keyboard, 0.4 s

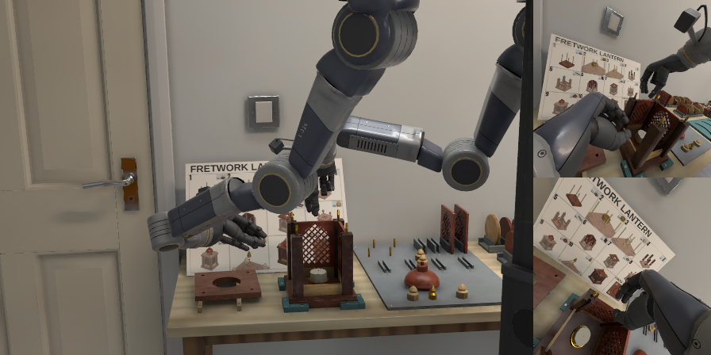R 100 397 1473, 4 100 0, -7 1 100, 17, tips 15 30 125, 23 63 125, 6 62 125, -10 40 67, -21 39 59. L -27 436 1367, 86 49 13, 2 22 -98, 11, tips 15 -34 124, 21 -60 126, 4 -60 125, -12 -60 122, -28 -62 109. Base. Camera 581, -1 21 98, 100 3 0

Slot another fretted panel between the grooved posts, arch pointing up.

R> d52 r15 w28 q12 x1 L> x1
